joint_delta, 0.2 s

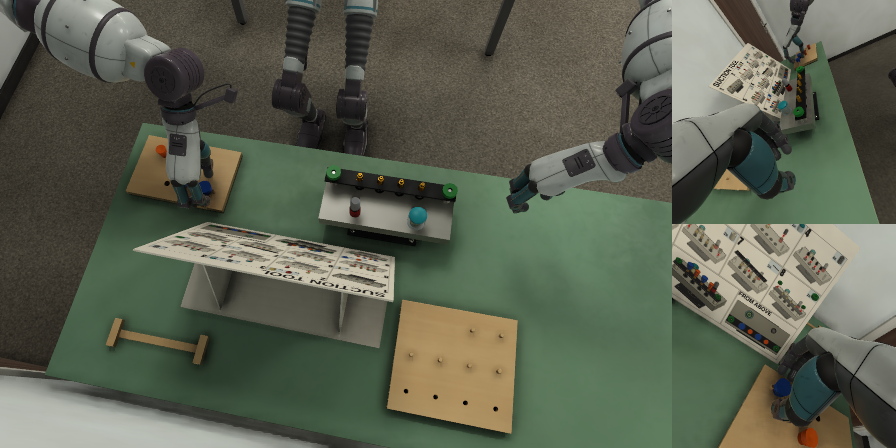R joints 138 51 -105 129 55 -75 85, 674 -127 852, 0 0 -100, 100 0 0, 42, tips 21 27 153, 34 90 154, 9 89 155. L joints -19 94 63 95 124 -78 -58, 631 542 956, 0 0 -100, -42 91 0, 29, tips 21 -33 153, 33 -82 155, 9 -83 154. Torso joints 282. Base. Camera 1054 271 1772, -35 -10 -93, -19 98 -3

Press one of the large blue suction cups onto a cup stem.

R497500499500496501501500t500500500i499499500m500500500 L500500500500500500500499t500500500m500500500 B500500500
